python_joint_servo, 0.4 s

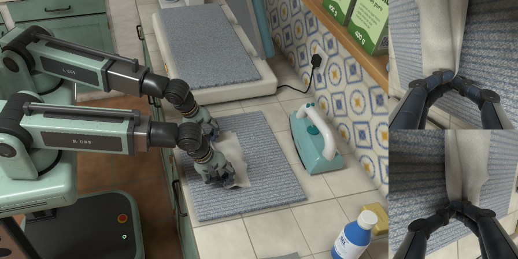R joints 15 86 15 7 -62 -18, 574 -286 920, 43 0 -90, 90 0 43, 0, tips 0 -4 143, 12 2 144, -12 8 146. L joints -33 87 83 -15 -65 37, 579 -103 918, 44 0 -90, -90 0 -44, 0, tips 0 6 143, 12 -7 146, -12 -6 146. Torso joints 658. Camera 339 -891 1816, 16 67 -72, 97 -23 0
right.servo_j([0.268, 1.508, 0.015, 0.127, -1.079, -0.306])
right.gripper.move(0.000)
right.move_thumb(0.000, -0.004, 0.143)
right.move_index(0.012, 0.002, 0.144)
right.move_middle(-0.012, 0.008, 0.146)
left.servo_j([-0.572, 1.512, 0.083, -0.265, -1.136, 0.640])
left.gripper.move(0.000)
left.move_thumb(0.000, 0.006, 0.143)
left.move_index(0.012, -0.007, 0.146)
left.move_middle(-0.012, -0.006, 0.146)
torso.move(0.658)

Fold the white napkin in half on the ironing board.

right.servo_j([0.252, 1.596, 0.042, 0.115, -1.164, -0.277])
right.move_thumb(0.000, 0.005, 0.139)
right.move_index(0.012, -0.002, 0.142)
right.move_middle(-0.012, -0.002, 0.142)
left.servo_j([-0.543, 1.589, 0.107, -0.246, -1.203, 0.589])
left.move_thumb(0.000, -0.003, 0.139)
left.move_index(0.012, 0.001, 0.142)
left.move_middle(-0.012, 0.002, 0.142)
